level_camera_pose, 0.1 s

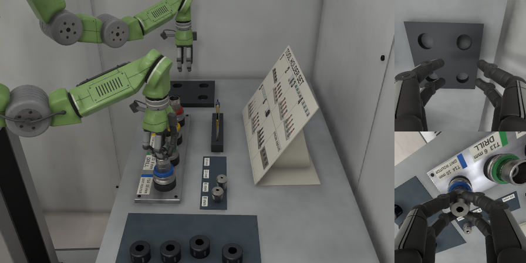R -116 679 922, 0 100 0, 49 0 87, 5, tips 19 -11 146, 18 10 145, -18 10 145, -18 -10 145. L -66 693 1526, 0 100 0, 5 0 100, 52, tips 18 34 147, 18 -34 147, -18 -34 146, -18 35 147. Base. Camera 812, -1 55 83, 100 3 0
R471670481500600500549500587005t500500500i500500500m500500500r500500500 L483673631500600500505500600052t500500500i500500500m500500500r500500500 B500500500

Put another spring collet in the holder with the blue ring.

R471670481500600500549500587007t500499500i500502500m500502500r500499500 Li500499499m500499500
